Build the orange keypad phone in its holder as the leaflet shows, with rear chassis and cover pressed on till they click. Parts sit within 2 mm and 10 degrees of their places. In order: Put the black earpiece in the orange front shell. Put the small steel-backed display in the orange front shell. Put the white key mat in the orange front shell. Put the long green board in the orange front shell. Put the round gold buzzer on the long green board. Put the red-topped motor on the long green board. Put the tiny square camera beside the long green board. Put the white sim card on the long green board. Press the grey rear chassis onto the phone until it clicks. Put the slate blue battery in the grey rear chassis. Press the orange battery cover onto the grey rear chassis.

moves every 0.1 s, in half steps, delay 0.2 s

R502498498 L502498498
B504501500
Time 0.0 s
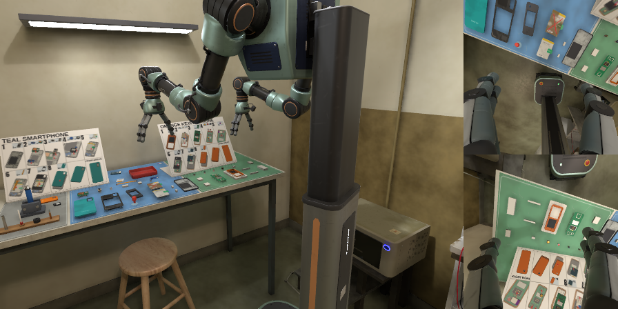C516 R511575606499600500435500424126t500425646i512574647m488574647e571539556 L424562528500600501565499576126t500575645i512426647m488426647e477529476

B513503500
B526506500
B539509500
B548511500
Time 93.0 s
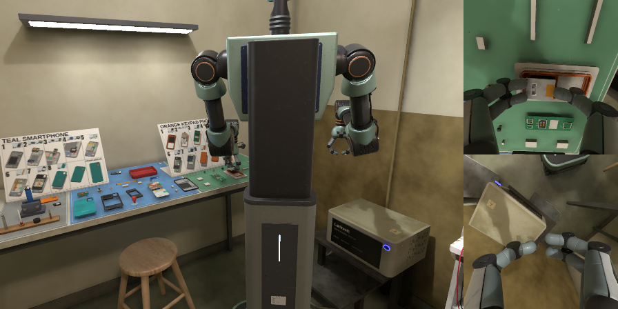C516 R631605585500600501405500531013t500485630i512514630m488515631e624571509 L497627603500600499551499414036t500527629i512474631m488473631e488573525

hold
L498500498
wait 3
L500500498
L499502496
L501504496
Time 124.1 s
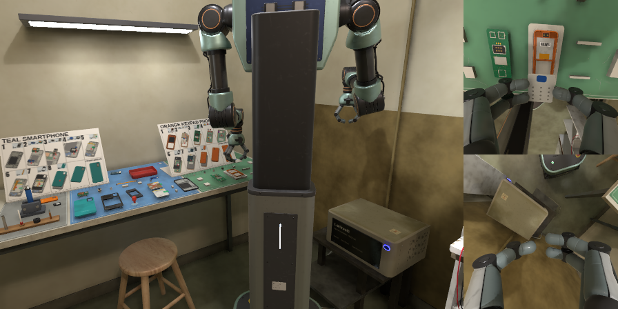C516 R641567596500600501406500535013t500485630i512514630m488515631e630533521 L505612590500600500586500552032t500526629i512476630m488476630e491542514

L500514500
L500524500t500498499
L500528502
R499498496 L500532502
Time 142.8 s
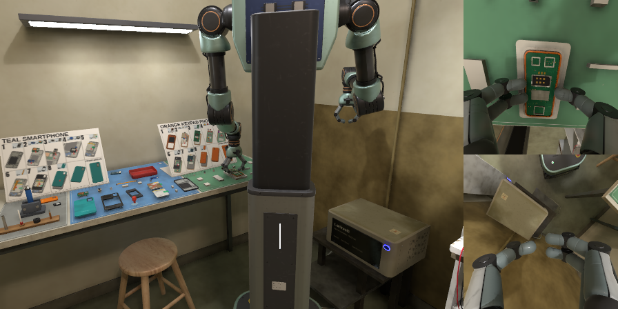C516 R641567597500600501406500535013t500485630i512514630m488515631e630533521 L502630598500600501585499552039t500528629i512472631m488474630e489541526

L498496498t500501501
L498488498t500499500
L499482496t500498500i500501500m500497502
L500478498m500501500
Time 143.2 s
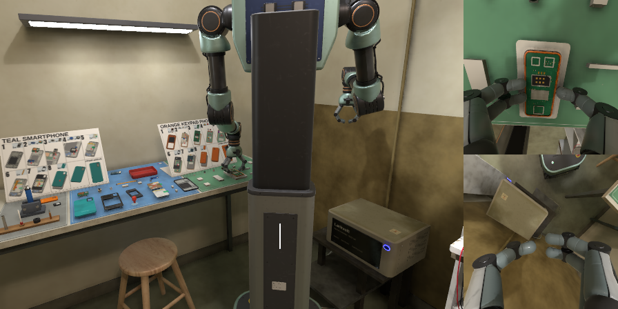C516 R641567597500600501406500535013t500485630i512514630m488515631e630533521 L502630598500600501585499552042t500531630i512471631m488472630e489541526

L500478498m500502499
L498482498
hold
hold
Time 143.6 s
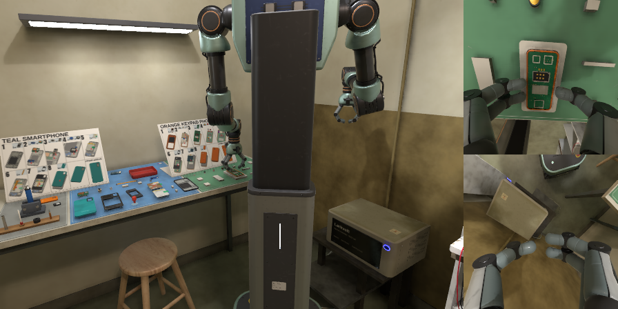C516 R641567597500600501406500535013t500485630i512514630m488515631e630533521 L502625598500600501585499552040t500529630i512472631m488471631e489541524

hold
L491498509t500492500i500508500m500508500
L483498521t500488500i500512500m500512500
L475498534t500492500i500508500m500508500
L470498543t500500499i500500499m500500499
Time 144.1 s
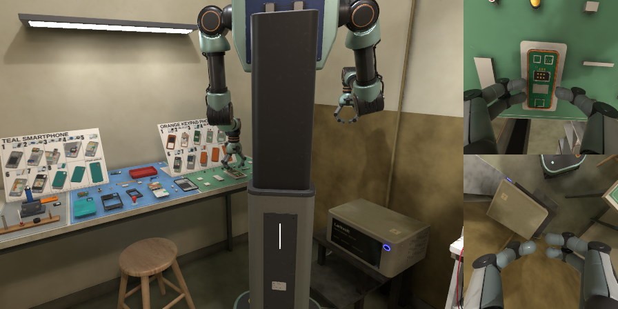C516 R641567597500600501406500535013t500485630i512514630m488515631e630533521 L501625598500600501585499552037t500528630i512474631m488473631e488541524

L467500546t500503500i500503500m500503500
L468500543498500498500t500499500
L468500541t500497500
L468498543t500499500i500501500m500501500
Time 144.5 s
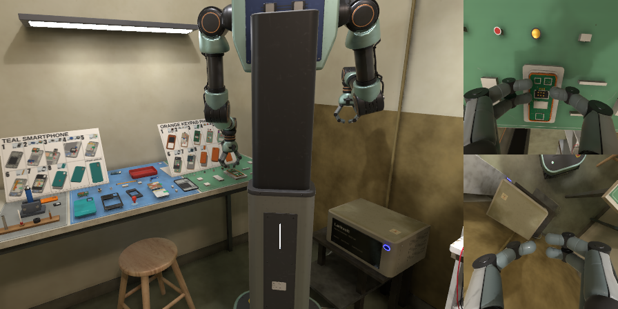C516 R641567597500600501406500535013t500485630i512514630m488515631e630533521 L497625605500600501586499552024t500521629i512480630m488480630e485540533

L468500539t500497499i500502499m500502499
L469498537t500497500i500501500m500501500
L472502531t500499499m500502499
L480506527t500499500m500500501
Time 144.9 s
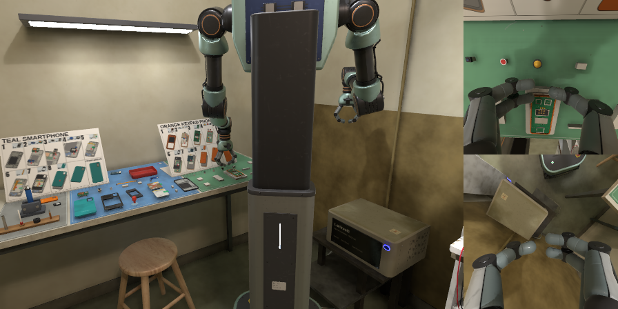C516 R641567597500600501406500535013t500485630i512514630m488515631e630533521 L489625615501600500586499552019t500520630i512484630m488483631e482536544

L485510519i500499500
L490508514
hold
L498500500m500500499
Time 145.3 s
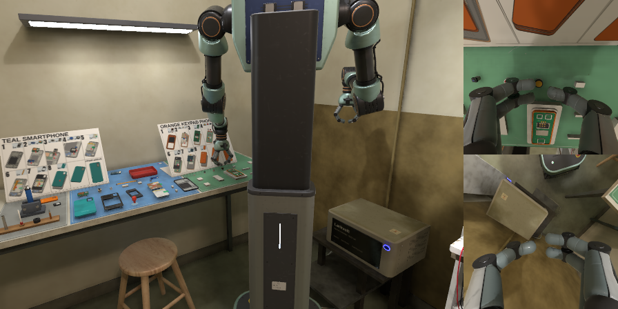C516 R640567597500600501406500535013t500485630i512514630m488515631e630533521 L485627621501600500586499552016t500518629i512485631m488484631e481532552

hold
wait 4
L499500496
L499504494500502502500
L497510494
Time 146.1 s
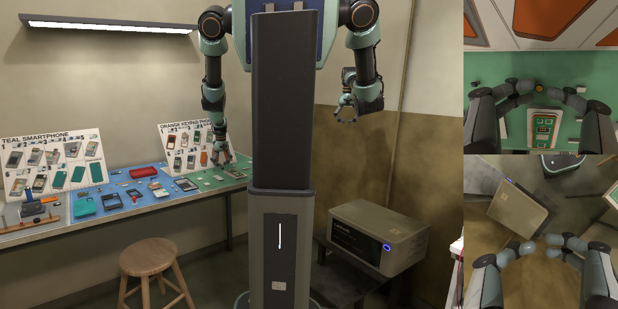C516 R641567597500600501406500535013t500485630i512514630m488515631e630533521 L484628622501600500586499552017t500518629i512484631m488484630e481531554

L497510496
L495510497502500500500
L497508496
L497506496
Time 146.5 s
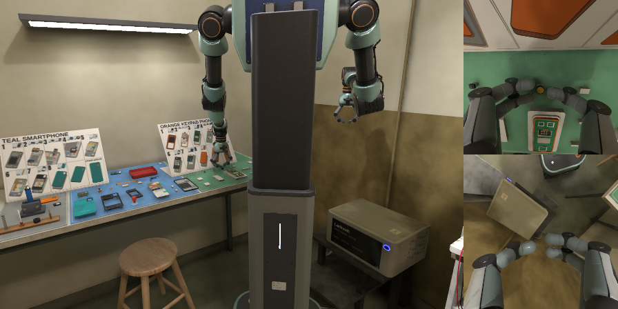C516 R641567597500600501406500535013t500485630i512514630m488515631e630533521 L484630622500600500586500551017t500518629i512484631m488484630e481531554

L500502498
hold
hold
L500498498
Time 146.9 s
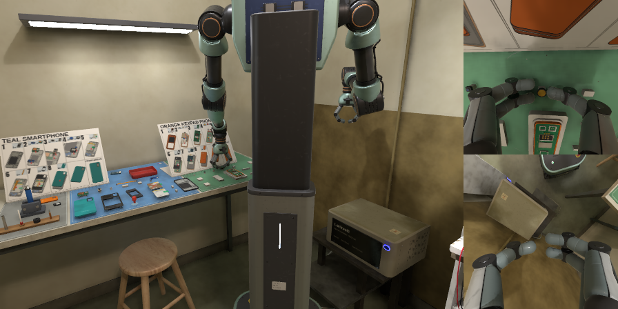C516 R640567597500600501406500535013t500485630i512514630m488515631e630533521 L483632621500600500586500551017t500518629i512484631m488484630e481530555

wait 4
Lt500495500i500505500m500505500
L502498498
Li500505500
Lt500497500i500505500m500505500
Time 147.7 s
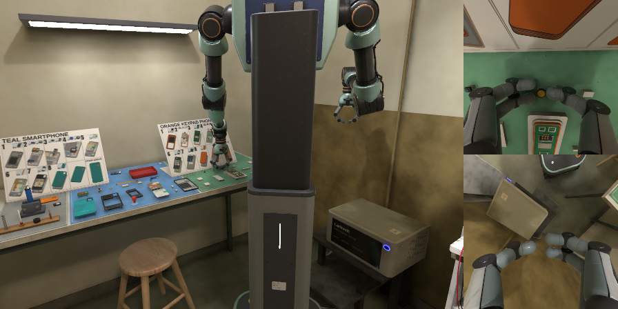C516 R641567597500600501406500535013t500485630i512514630m488515631e630533521 L483632622500600500586499551013t500515629i512486631m488486630e481530555

Lt500502500i500505500m500500501
Li500505500m500500499
Li500505500m500499499
Lt500497499i500500499m500502499
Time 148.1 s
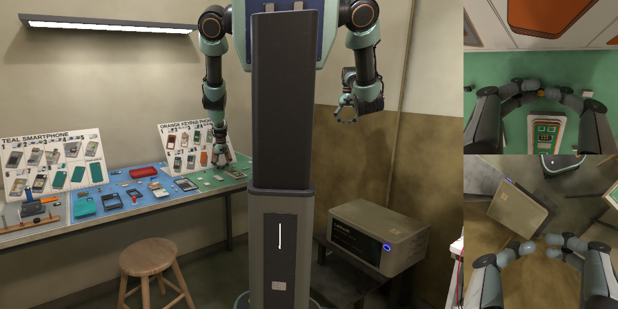C516 R641567597500600501406500535013t500485630i512514630m488515631e630533521 L484632622500600500586499551007t500514630i512492631m488488631e482530556

Li500499499m500503499
Lt500496500i500502500m500503500
Lt500499499i500501500m500501499
Lt500498499i500502500m500502499
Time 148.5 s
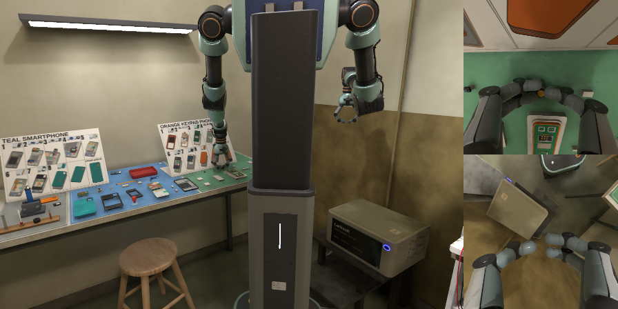C516 R641567597500600501406500535013t500485630i512514630m488515631e630533521 L484632622500600500586499551006t500514629i512493630m488488630e482530556

hold
Li500501500m500503499
hold
hold
L500492498
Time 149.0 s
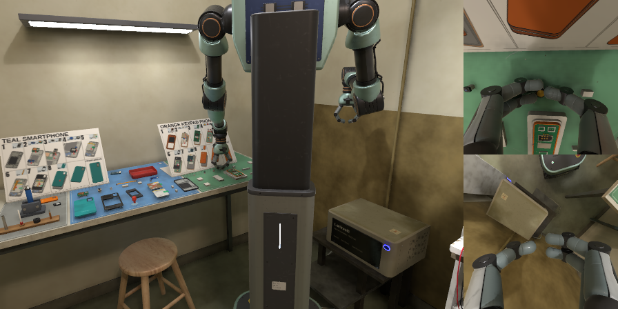C516 R641567597500600501406500535013t500485630i512514630m488515631e630533521 L484632622500600500586499551005t500513630i512495630m488488631e482530556

L500488498
L500484498
L500482498
L500482498
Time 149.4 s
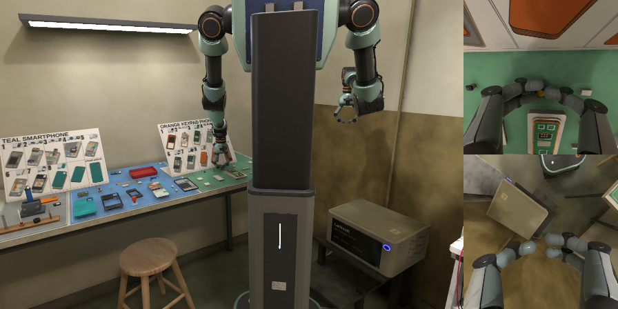C516 R641567597500600501406500535013t500485630i512514630m488515631e630533521 L484631622500600500586499551005t500513630i512496630m488488631e481531555

L499482496
hold
L499494496
hold
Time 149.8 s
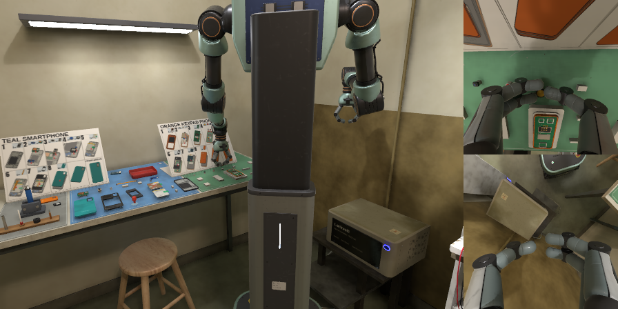C516 R641567597500600501406500535013t500485630i512514630m488515631e630533521 L484627622500600501586499551005t500513630i512496630m488488631e481532552

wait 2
L510494486
L520492473
L532496457
L537498448
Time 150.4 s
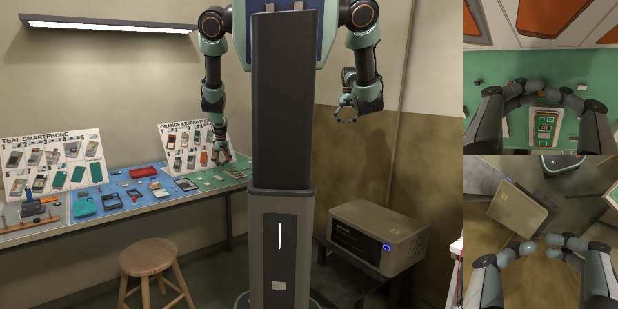C516 R641567597500600501406500535013t500485630i512514630m488515631e630533521 L484627621500600500586500551005t500513630i512496630m488488631e480533550

L542500443
L540500443
L540500445
L538500444
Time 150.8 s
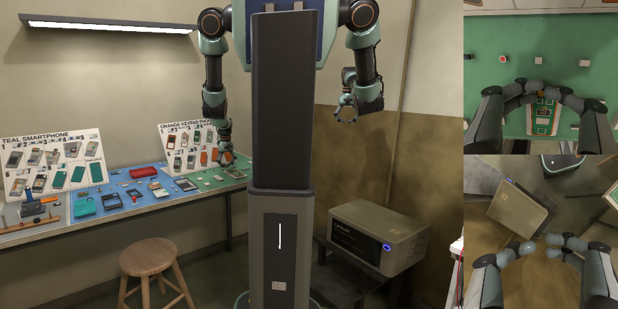C516 R641567597500600501406500535013t500485630i512514630m488515631e630533521 L492627611500600501586499551005t500513630i512496630m488488631e483538539

L538498442
L534498442
L531500449
L528502457
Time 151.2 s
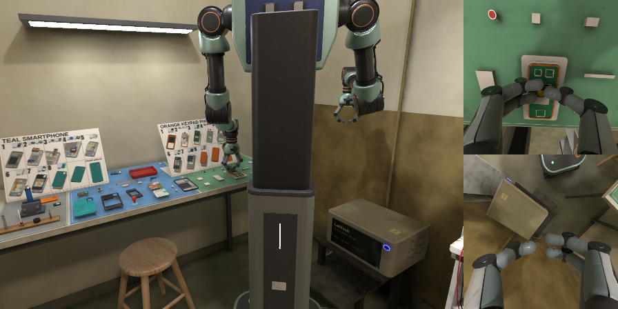C516 R641567597500600501406500535013t500485630i512514630m488515631e630533521 L500627600500600501586499551005t500513630i512496630m488488631e487541527

L519506469
L514510476
L506508485
hold
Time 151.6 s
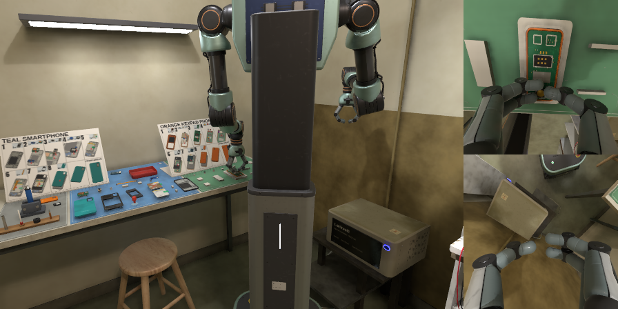C516 R641567596500600501406500535013t500485630i512514630m488515631e630533521 L506627591500600501586499551005t500513630i512496630m488488631e491542519

hold
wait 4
L498500498
L498502500
L498504500
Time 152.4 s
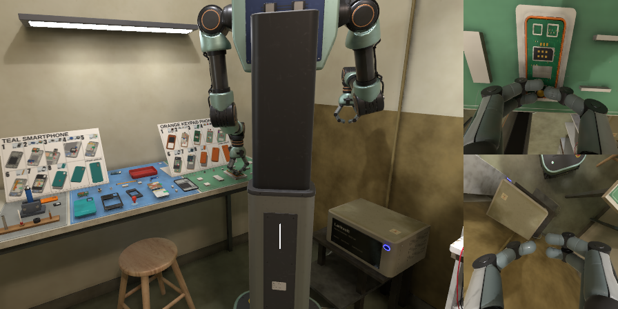C516 R641567597500600501406500535013t500485630i512514630m488515631e630533521 L507628590500600500586499551005t500513630i512496630m488488631e492542517

L500504500
hold
hold
hold
